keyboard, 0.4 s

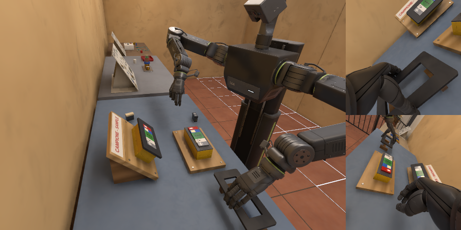R 46 405 798, 0 100 0, -25 0 -97, 6, tips 13 30 104, 19 48 105, 5 48 105, -8 34 55, -18 33 50. L 226 479 341, 0 100 0, 96 0 26, 81, tips 13 11 103, 17 -89 104, 3 -88 105, -10 -88 103, -23 -81 89. Base. Camera 539, 2 51 86, 100 -4 0

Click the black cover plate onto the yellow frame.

R> x1 L> a13 r27 w40 x9
